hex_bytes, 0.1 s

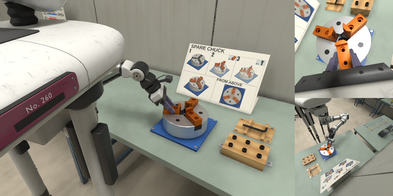R 88 508 739, 60 80 -7, -11 0 -99, 35. Base. Camera 1463, -2 52 85, 100 4 0

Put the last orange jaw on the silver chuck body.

800800800800800800873800800800
